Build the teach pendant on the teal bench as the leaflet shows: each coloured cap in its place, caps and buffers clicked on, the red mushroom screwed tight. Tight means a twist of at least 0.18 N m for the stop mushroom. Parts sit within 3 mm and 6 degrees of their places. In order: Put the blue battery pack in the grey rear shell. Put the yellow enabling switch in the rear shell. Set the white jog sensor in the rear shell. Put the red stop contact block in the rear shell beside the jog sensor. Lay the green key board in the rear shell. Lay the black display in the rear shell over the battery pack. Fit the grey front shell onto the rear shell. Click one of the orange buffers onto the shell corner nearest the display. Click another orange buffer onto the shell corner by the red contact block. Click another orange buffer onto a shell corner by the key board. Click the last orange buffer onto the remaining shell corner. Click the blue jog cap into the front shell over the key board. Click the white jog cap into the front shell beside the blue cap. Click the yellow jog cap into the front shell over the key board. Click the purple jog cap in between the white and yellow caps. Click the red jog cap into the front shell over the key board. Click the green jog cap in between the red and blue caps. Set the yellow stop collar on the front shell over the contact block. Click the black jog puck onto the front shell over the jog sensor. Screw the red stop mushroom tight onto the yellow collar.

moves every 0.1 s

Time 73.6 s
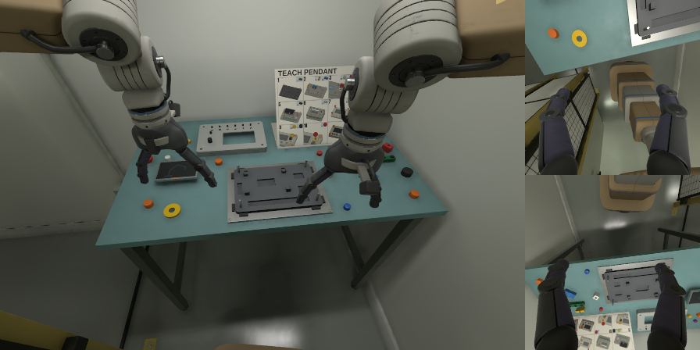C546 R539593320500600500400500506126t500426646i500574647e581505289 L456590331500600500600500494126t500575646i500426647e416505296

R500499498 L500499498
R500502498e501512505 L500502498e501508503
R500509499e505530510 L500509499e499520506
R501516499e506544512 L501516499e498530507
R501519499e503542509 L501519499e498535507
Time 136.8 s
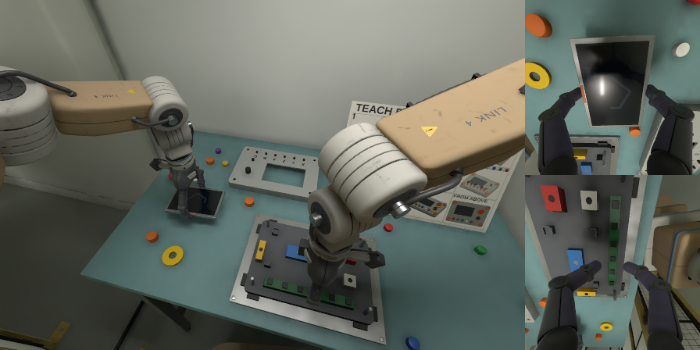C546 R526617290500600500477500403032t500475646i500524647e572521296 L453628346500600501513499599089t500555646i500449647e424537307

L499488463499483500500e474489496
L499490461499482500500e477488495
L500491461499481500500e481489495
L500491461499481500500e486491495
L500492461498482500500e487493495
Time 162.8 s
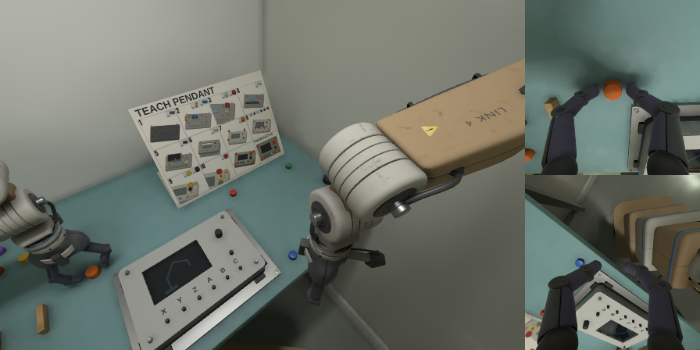C546 R526617291500600500477500403032t500475646i500524647e573521297 L399638302500600500580500561038t500528646i500473647e368540269

L501499499t500496500i500505500
Lt500496500i500505500
Lt500496500i500505500
Lt500496500i500505500
Lt500496500i500502500
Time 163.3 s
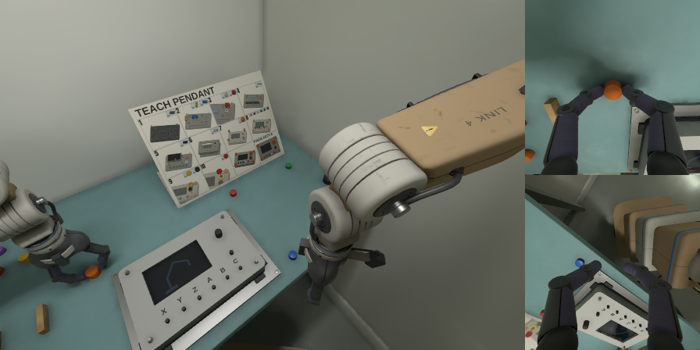C546 R526617291500600500477500403032t500475646i500524647e573521297 L399638302500600500579500561025t500521646i500480647e368540269

Lt500498499i500505498
L501494499
L503486499t500497499i500507498
L511477497
L525473495t500496499i500505499
L536472494
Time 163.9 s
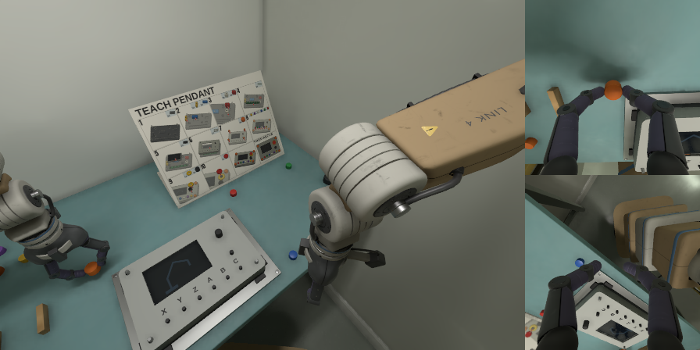C546 R526617291500600500477500403032t500475646i500524647e573521297 L404630301500600501579500561023t500522646i500481647e369537270

L542474494
L543478493
L541483493e525484529
L531490494
L517498496
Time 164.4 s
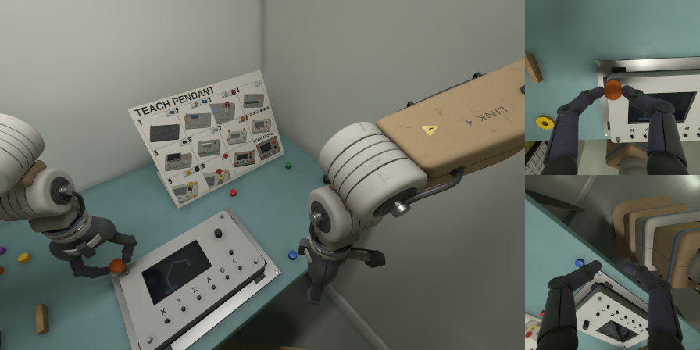C546 R526617291500600500477500403032t500475646i500524647e572521297 L424620299499600501580500561023t500521646i500481647e379529284

L507503498
hold
hold
hold
L502501498t500495499i500507498
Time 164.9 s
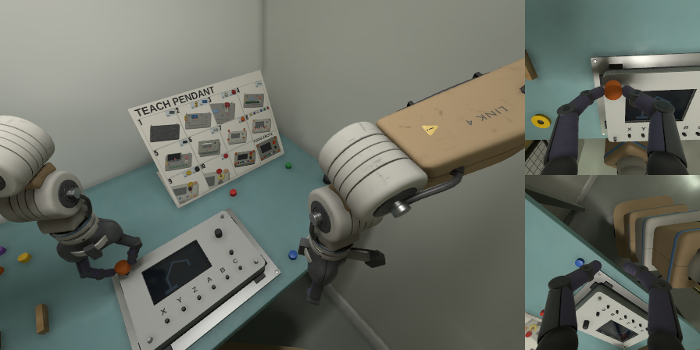C546 R526617290500600500477500403032t500475646i500524647e572521297 L426622298500600500579500561023t500521646i500481647e380530285

L501504497t500491498i500512496
L501506498t500489496i500517494
L500507499t500489496
L501506499
L501505498
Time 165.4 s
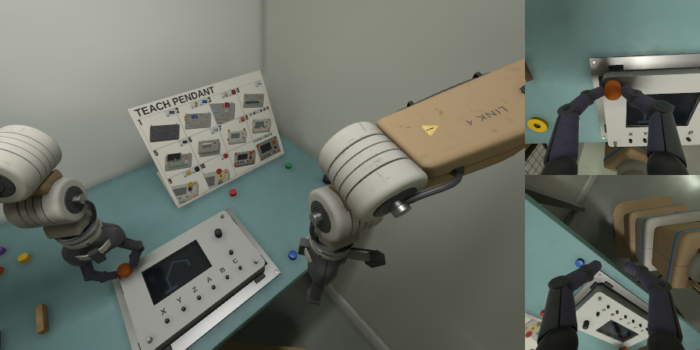C546 R526617290500600500477500403032t500475646i500524647e572521297 L426625298500600500579500561021t500520645i500482647e380532286

hold
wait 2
L501498499t500492498i500513496
Lt500497499i500504499
Lt500501500i500499500
L501497499t500503500i500497500
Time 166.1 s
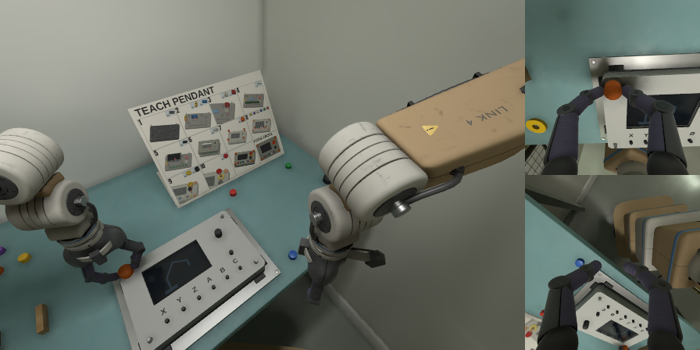C546 R526617290500600500477500403032t500475646i500524647e572521297 L426626298500600500579500561025t500522646i500480647e380533286

L502490500t500505500i500495500
L504484502t500508500i500491500
L512487507t500505500i500493500
L518494512
L515502510i500499500
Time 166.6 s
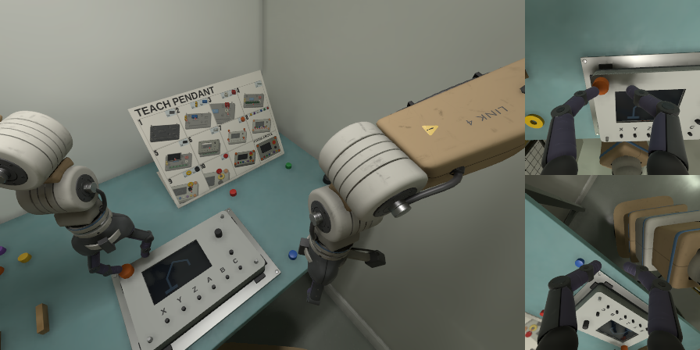C546 R526617291500600500477500403032t500475646i500524647e572521297 L431622302500600500580500561040t500529646i500472647e384530289

L507507505
L502509501
L501512499
L501511499i500502501
L501508500
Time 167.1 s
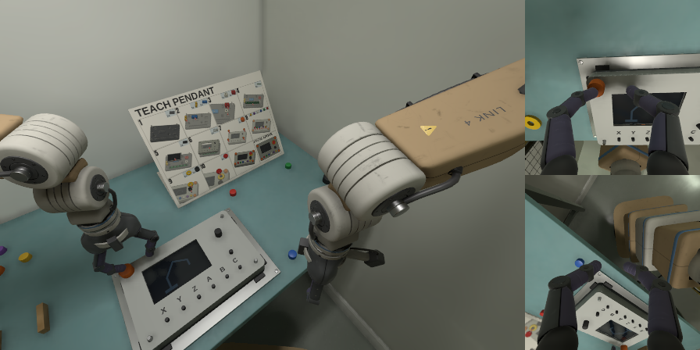C546 R526617291500600500477500403032t500475646i500524647e572521297 L431624303498600499579502561041t500529646i500471644e386531292

L501500499i500502504
L498492497
L490493490i500503503
L484498484i500501501
L487507486i500500499
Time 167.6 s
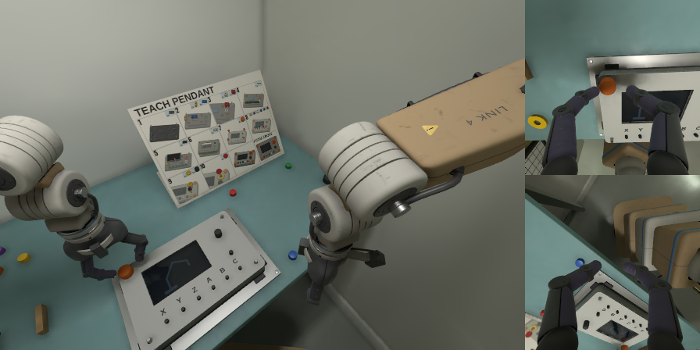C546 R526617290500600500477500403032t500475646i500524647e572521297 L426623299500600500579500561039t500529646i500473648e382531287

L495513493
L499510498
L501503499
hold
hold
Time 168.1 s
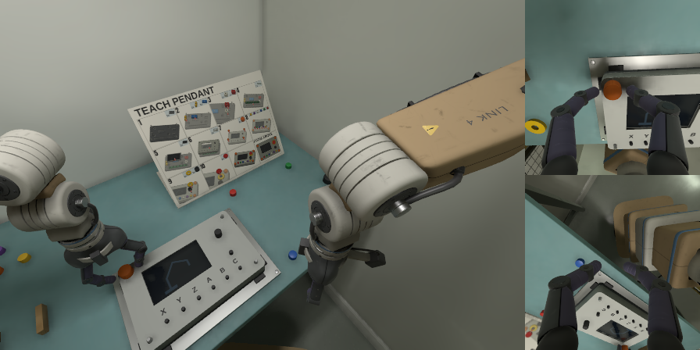C546 R526617290500600500477500403032t500475646i500524647e572521296 L426626298500600500579500561040t500529646i500472647e380534286

hold
hold
Lt500495500i500505500
hold
Lt500495500i500505500
Lt500495500i500505500
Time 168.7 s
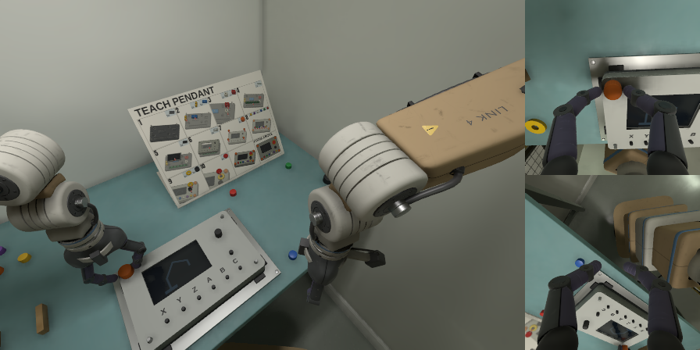C546 R526617290500600500477500403032t500475646i500524647e572521297 L426626298500600500579500561030t500524646i500477647e380534286

Lt500495500i500505500
Lt500495500i500505500
Lt500501500i500502500
Lt500496499i500506498
Lt500491497i500512496
Lt500487496i500516494
L501498499
L501496499i500517494
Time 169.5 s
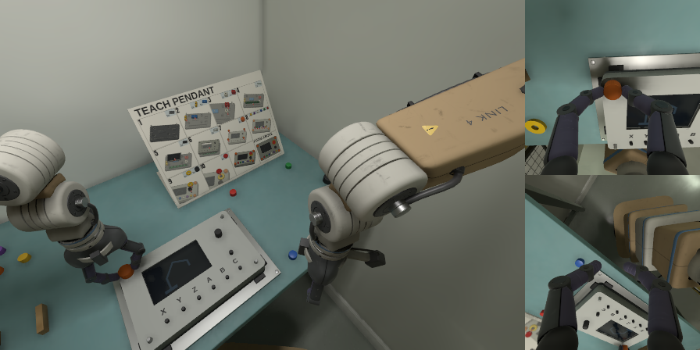C546 R526617290500600500477500403032t500475646i500524647e572521297 L426626298500600500579500561022t500520646i500481646e380534286

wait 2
Lt500491497i500512496
L501498499t500497499i500504499
Lt500501500i500499500
L500496499t500503500i500497500e501495500
L499488499t500505500i500495500
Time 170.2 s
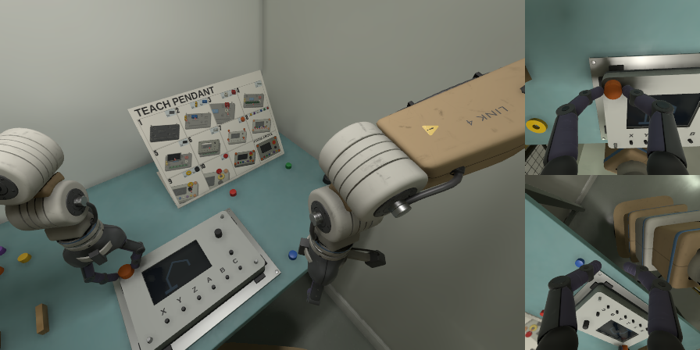C546 R526617290500600500477500403032t500475646i500524647e572521297 L425625298500600500580500561027t500523647i500479647e380533286

L495481499t500508499i500492499
L479482500500498500500t500506500
L463488501500496500500t500503500i500496500
L451495501500495500500
L447500501500495500500t500499500
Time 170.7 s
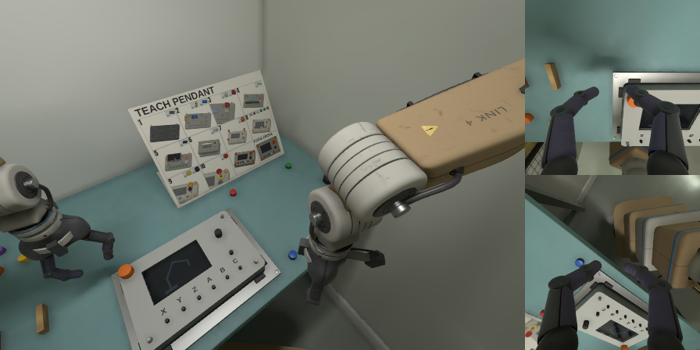C546 R526617291500600500477500403032t500475646i500524647e572521297 L409620299501600500576499565041t500529646i500472647e370532272

L445502502500495501500
L445502502500495501500
L445501502500496501500
L445501502500496501500
L444502502500495502500
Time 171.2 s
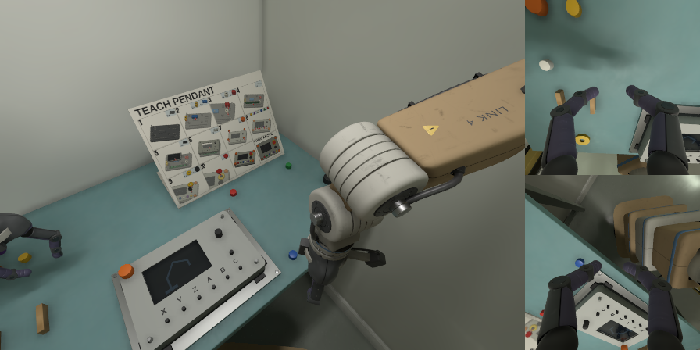C546 R526617291500600500477500403032t500475646i500524647e573521297 L379621300502600500570499571040t500528646i500472647e362538254

L445502503501495502500
L446502503501495502500
L445502502500495502500
L446501502500495502500
L448501503501496502500
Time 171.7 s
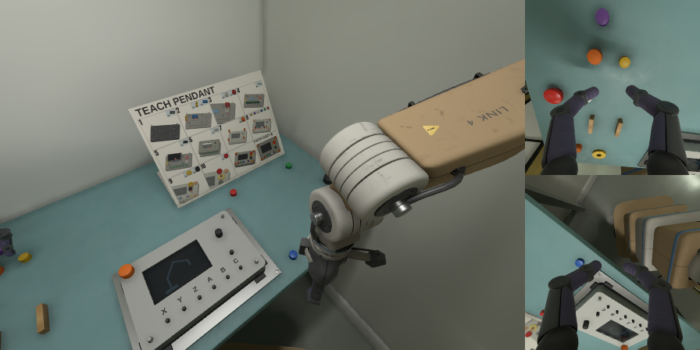C546 R526617291500600500477500403032t500475646i500524647e573521297 L350623301501600500563499578040t500528646i500472647e361540252

Re499501500 L458500503501497502500e505494518
L473499502500498502500
L486497502
hold
hold
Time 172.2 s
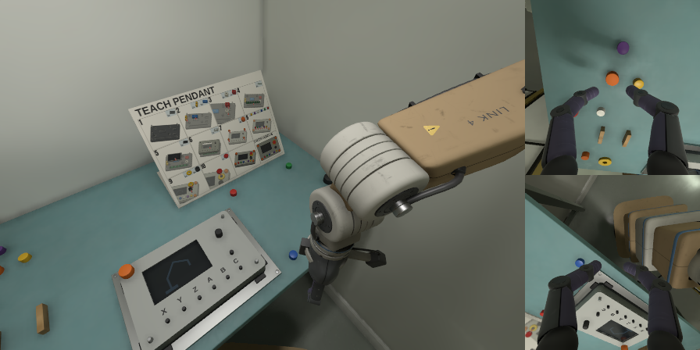C546 R526617291500600500477500403032t500475646i500524647e573521297 L340624302500600500561500579040t500528646i500472647e363538257

hold
L501507498
L502516498
L502523498
L501524498
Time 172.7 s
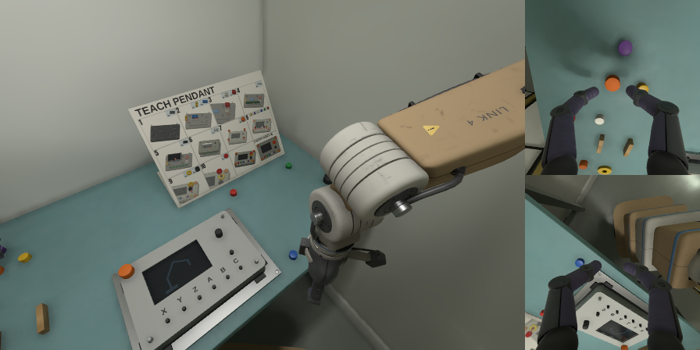C546 R526617291500600500477500403032t500475646i500524647e573521297 L340632302500600499561501579040t500528646i500472647e363540258

L501520498
L501515499
L501507499
hold
L502498498
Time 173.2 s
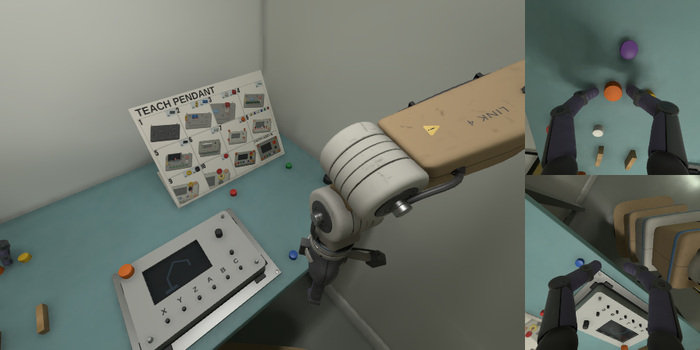C546 R526617291500600500477500403032t500475646i500524647e573521297 L340638302500600500561500579040t500528646i500472647e364542260

hold
hold
Lt500494500i500505500
hold
Lt500494500i500505500
Lt500494500i500505500
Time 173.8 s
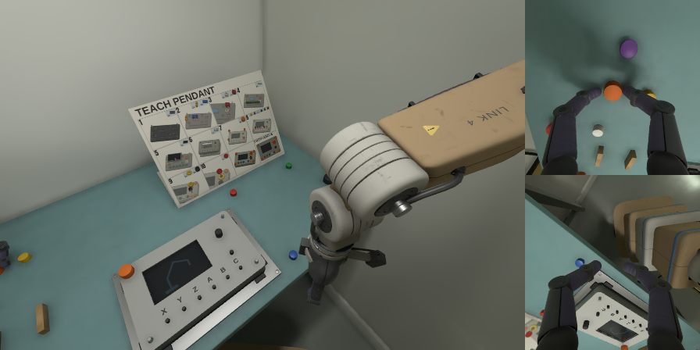C546 R526617291500600500477500403032t500475646i500524647e573521297 L340638302500600500561500579030t500523646i500476647e364542259

Lt500494500i500505500
Lt500494500i500505500
Lt500498499i500504499
Lt500497498i500506498
L502496499
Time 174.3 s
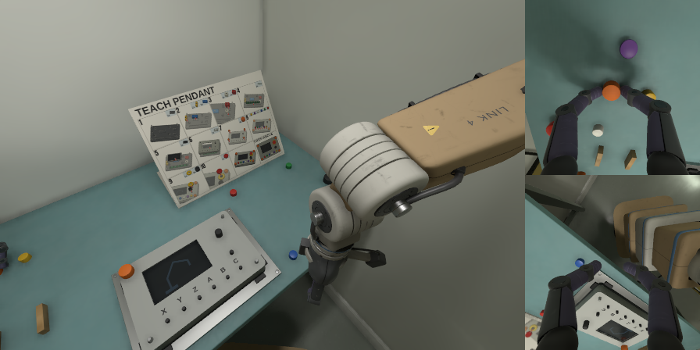C546 R526617291500600500477500403032t500475646i500524647e573521297 L340638302500600500561500579024t500519646i500479647e364542259

L504489499t500495499i500507498
L508481500t500495499
L523480504
L539483508
L550488511500501500500
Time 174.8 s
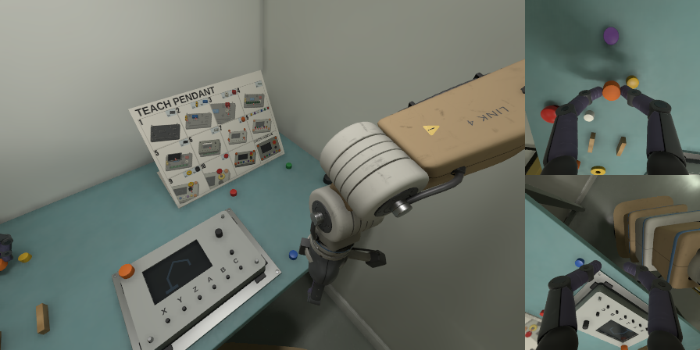C546 R526617291500600500477500403032t500475646i500524647e573521297 L349631304499600500561500579023t500519646i500479647e363540256

L553491512
L554493512500501499500
L555493512
L555494511499501499500
L554493511
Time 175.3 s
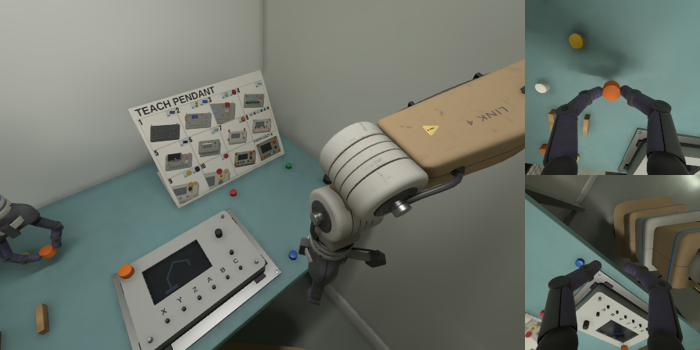C546 R526617291500600500477500403032t500475646i500524647e573521297 L377628311499600500563501578023t500519646i500479647e365538263

L554493512500501499500
L554493512
L554493511500501499500
L554493511e525489534
L555493512500501499500e531485536
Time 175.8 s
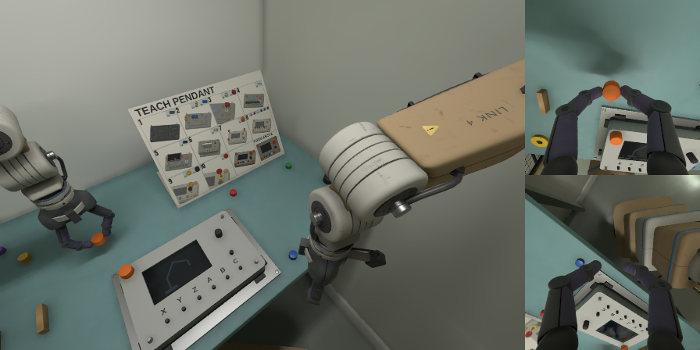C546 R526617290500600500477500403032t500475646i500524647e573521297 L405625318500600500564500577023t500519646i500479647e375535280

L554493512500501500500
L554493512500501500500
L553493512500501499500
L553493511500502499500e542490527
L553493511e547488525
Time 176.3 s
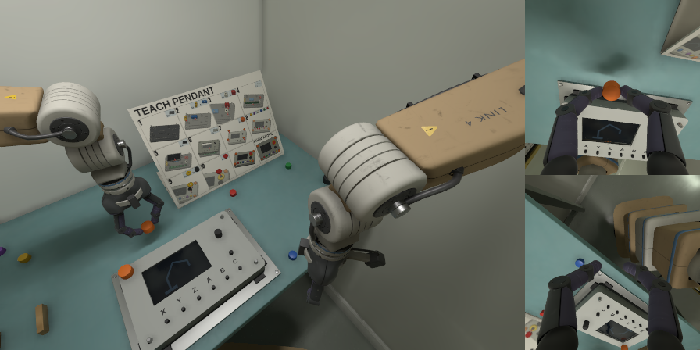C546 R526617290500600500477500403032t500475646i500524647e572521296 L433622325500600500566501575023t500519646i500479647e394530296

L553493512
L555493512
L554493512501501500500
L553493511
L550496510500501499500
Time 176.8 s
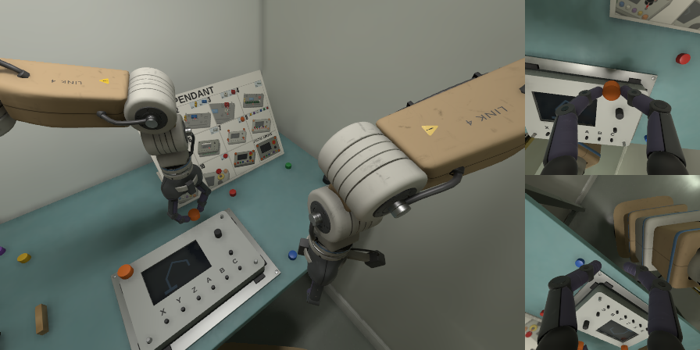C546 R526617290500600500477500403032t500475646i500524647e572521296 L460619332499600500567501575023t500519646i500479647e420528305

L545499509500501499500
L529503506
L514506502
L504505500
hold
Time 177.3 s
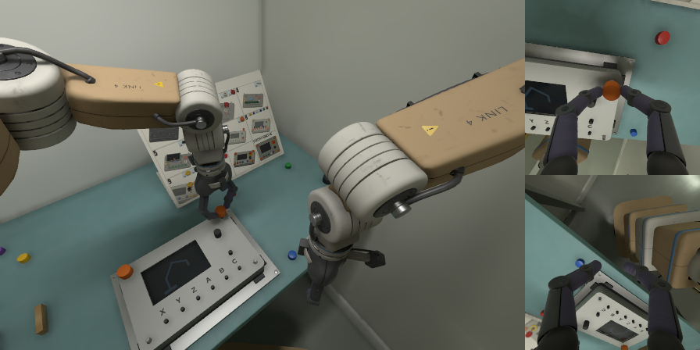C546 R526617290500600500477500403032t500475646i500524647e572521296 L474621335500600499567501574023t500519646i500479647e433531307

L499499499501501500500
hold
L500498499
Lt500494498i500509498
L500501498t500490497i500514496
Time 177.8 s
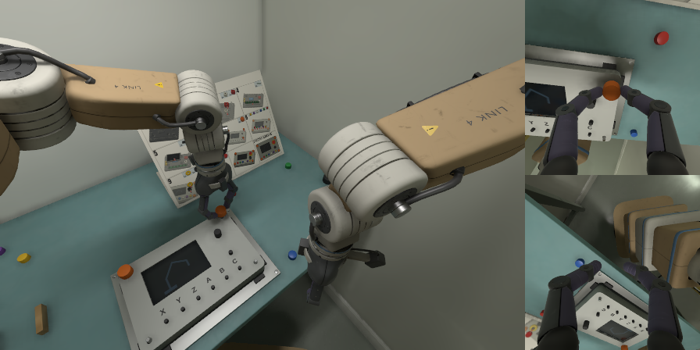C546 R526617290500600500477500403032t500475646i500524647e572521296 L474622335500600500568500573023t500519646i500479647e433531307

L500504498t500488495i500518493
L499507499t500488495
L500507499
L500507499
L500505498
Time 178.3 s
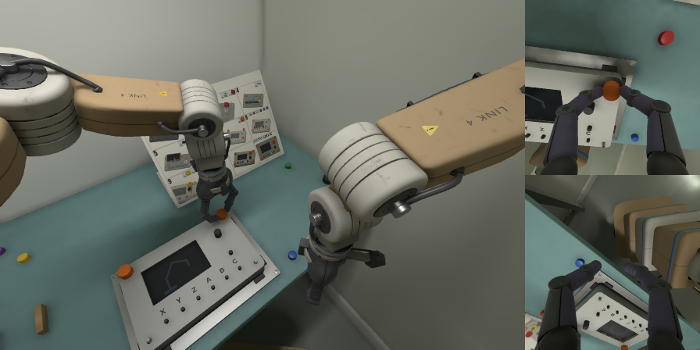C546 R526617290500600500477500403032t500475646i500524647e572521296 L474626335500600500568500573021t500518646i500480646e434533307

L500503498
hold
hold
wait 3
L499499498
hold
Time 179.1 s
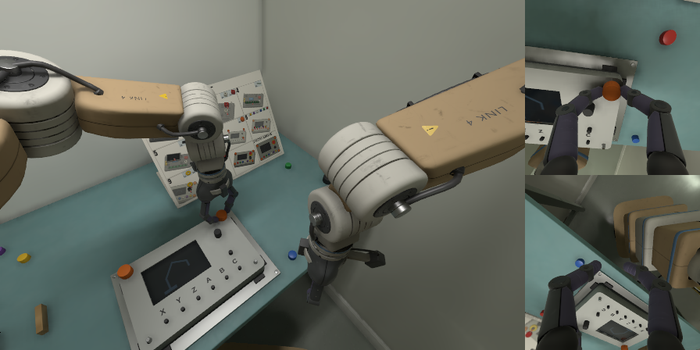C546 R526617290500600500477500403032t500475646i500524647e572521296 L474626335500600500568500573022t500518646i500480646e433534307

L499499498
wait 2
Lt500494498i500509497
L499498498t500499500i500500501
Lt500502500i500498500
L500497499t500504500i500496500
L501491500t500508499i500492499
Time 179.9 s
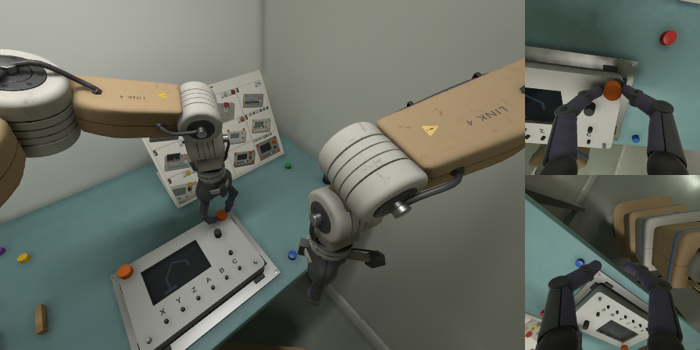C546 R526617290500600500477500403032t500475646i500524647e572521296 L474626335500600500568500573029t500523646i500477647e433534307

L503484501t500508500i500494500
L509486508t500505500
L514494514t500501500
L512502511
L507507505
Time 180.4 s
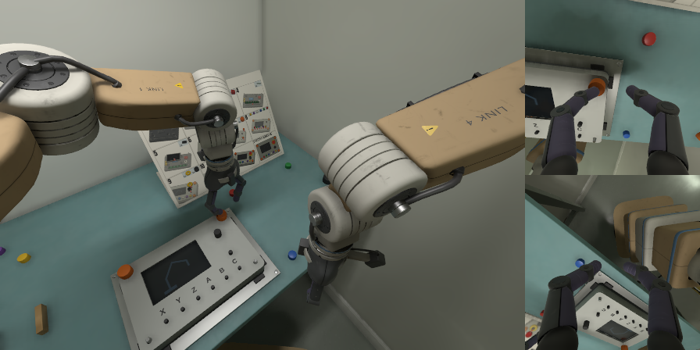C546 R526617290500600500477500403032t500475646i500524647e572521296 L478623340499600500568501573040t500529646i500472646e440532306

L502509501
L500512499
L500512499
L501509499
L500501499i500501504
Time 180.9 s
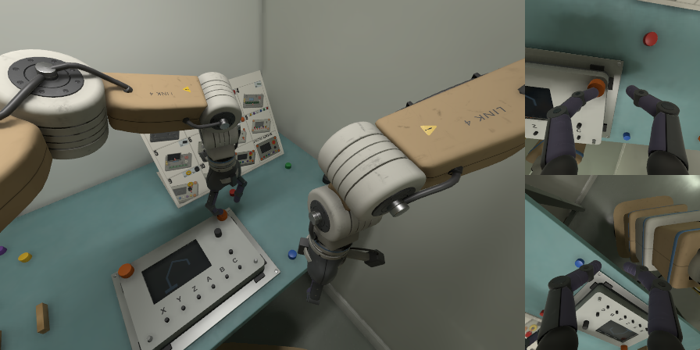C546 R526617291500600500477500403032t500475646i500524647e572521297 L478624341498600499568502573040t500529646i500472644e443534307

L498493496
L491494489i500501504
L485498482i500500501
L487506485i500500499
L494514492
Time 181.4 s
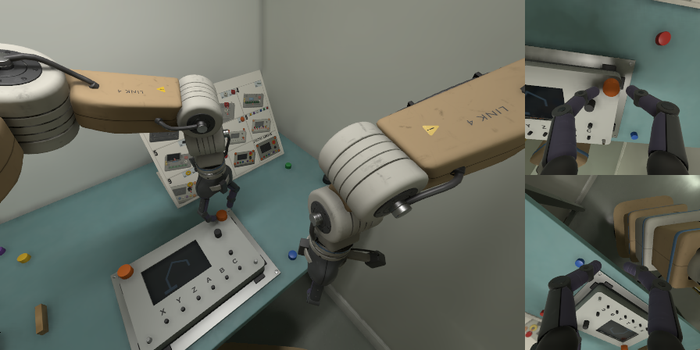C546 R526617290500600500477500403032t500475646i500524647e572521296 L474624335500600500568500573039t500529646i500472647e434532307

L499511497
L501503499
L500499499
hold
Lt500495500i500505500
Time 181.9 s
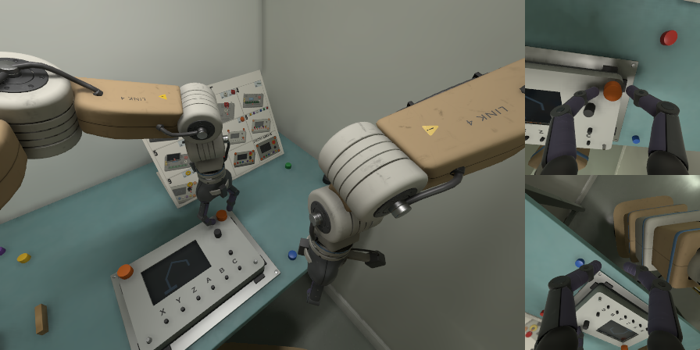C546 R526617290500600500477500403032t500475646i500524647e572521296 L474627335500600500568500573039t500528646i500472647e433534307

hold
Lt500495500i500505500
Lt500495500i500505500
Lt500495500i500505500
Lt500495500i500505500
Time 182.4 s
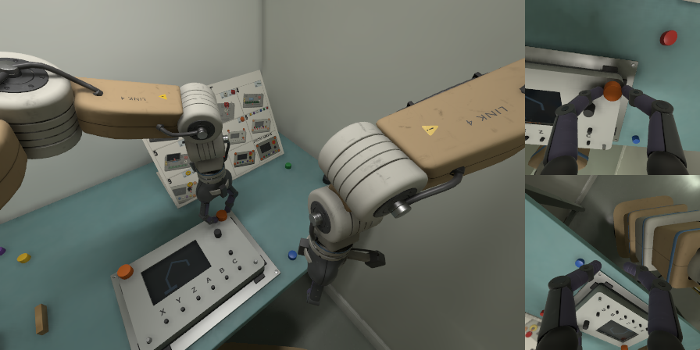C546 R526617290500600500477500403032t500475646i500524647e572521296 L474627335500600500568500573025t500521646i500479647e433534307

Lt500499500i500501500
Lt500496498i500507497
Lt500491496i500513495
Lt500488496i500517494
Li500516494
L500497498
L500496498t500489496
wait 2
Lt500494498i500508497
L500498499t500500501i500501500
Lt500502500i500498500
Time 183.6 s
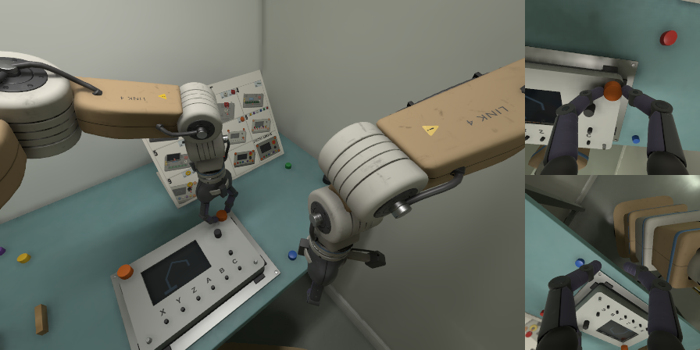C546 R526617290500600500477500403032t500475646i500524647e572521296 L474626335500600500568500573025t500521647i500480647e433534307

L500496499t500504500i500496500
L500485499t500507499i500492500
L500475499
L500472498e502480497
L500477498e503482497
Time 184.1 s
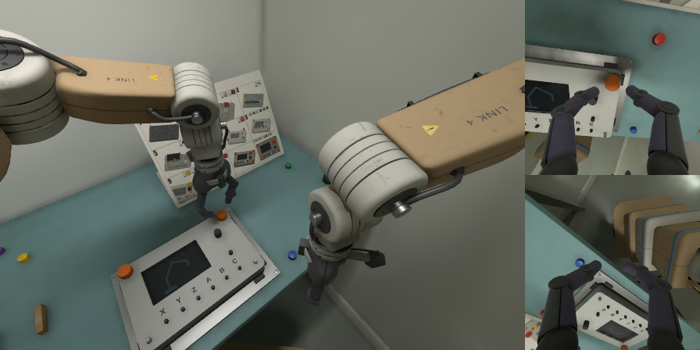C546 R526617290500600500477500403032t500475646i500524647e572521296 L474617335500600500568500573040t500528646i500472647e432528307

L500485499e503489498
L500494499
hold
hold
B500501503
B498504513
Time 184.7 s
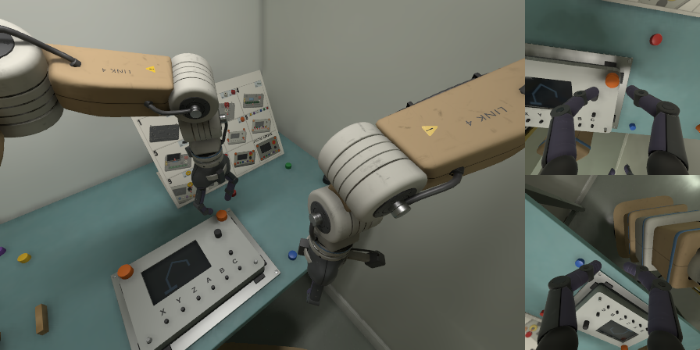C546 R526617290500600500477500403032t500475646i500524647e572521296 L474615335500600500568500573040t500528646i500472647e432526306

B496508527
B494511541
B492515554
B490518564
B489520571
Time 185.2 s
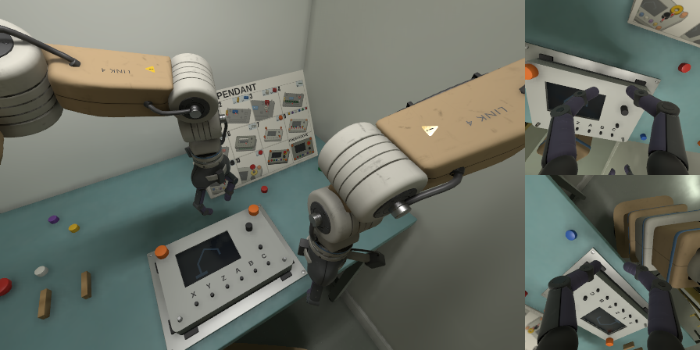C546 R526617290500600500477500403032t500475646i500524647e571521296 L473615335500600500568500573040t500528646i500472647e432526306

B488521575
B488521576
B489520574
B490519566
B491517557
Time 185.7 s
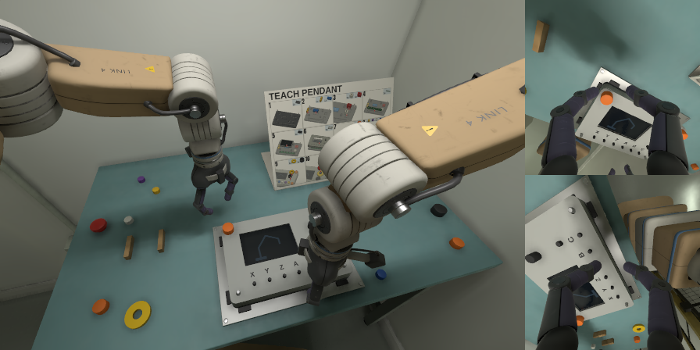C546 R526617290500600500477500403032t500475646i500524647e572521296 L474615335500600500568500573040t500528646i500472647e433526306

B493513546
B495509533
B497505519
hold
hold
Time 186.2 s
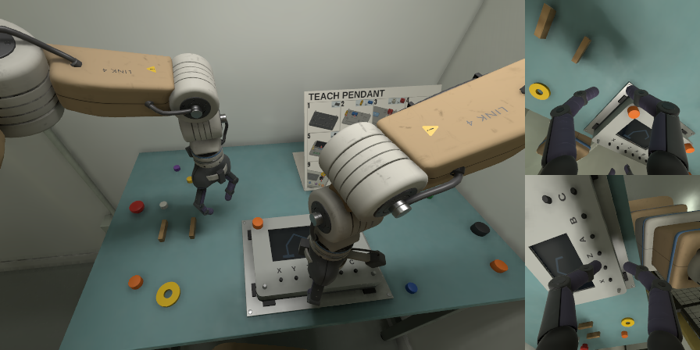C546 R526617290500600500477500403032t500475646i500524647e573521297 L474615335500600500568500573040t500528646i500472647e433526306

hold
hold
hold
R511499500500502500500t500496500i500504500
R525500502500504500500
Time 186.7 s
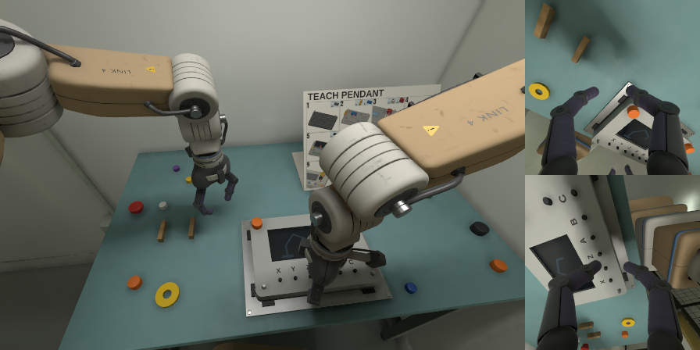C546 R527617291500600500476500403034t500474646i500525647e574521296 L474615335500600500568500573040t500528646i500472647e433526306

R539501504500506500500
R548502505500508500500
R552502505500509500500
R553502505500509500500
R552502506500508500500e549500479
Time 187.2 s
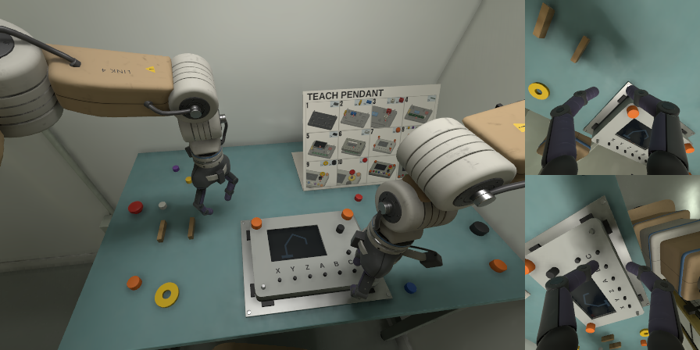C546 R551619294499600500463500407040t500471646i500528647e598522291 L473615335500600500568500573040t500528646i500472647e432526306

R552502506500508499500e545501477
R553501506500509499500e545504473
R552502506500509499500e541506472
R551502506500509499500e536506471
R551501506501509499500e530506471
